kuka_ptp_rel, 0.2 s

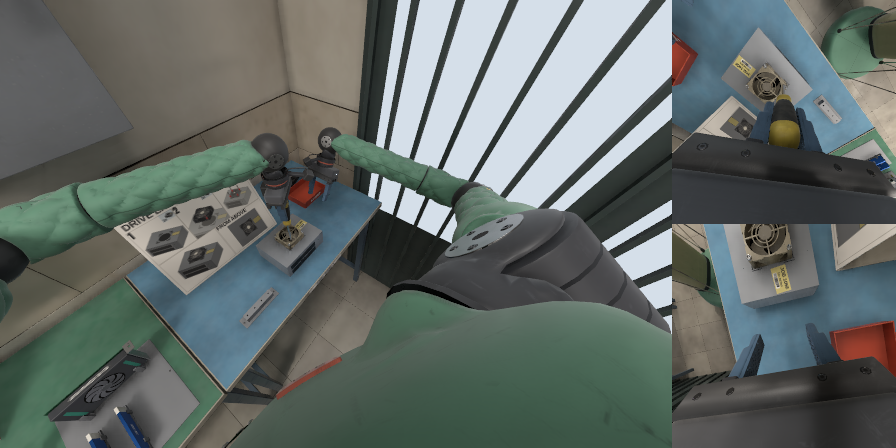R joints 26 56 -28 104 85 -94 -77, 684 -402 163, -12 41 -91, 96 28 0, 60. L joints 80 9 -91 106 80 -91 -34, 587 -218 263, -1 0 -100, -76 66 0, 29. Torso joints 878. Base. Head -38 50. Camera 126 -55 772, 50 -39 -77, -62 -79 0

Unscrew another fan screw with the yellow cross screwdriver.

L: PTP_REL {A1 0.65, A2 0.78, A3 -0.80, A4 1.06, A5 0.23, A6 0.84, A7 -18.91}
L: GRIP(0.0)
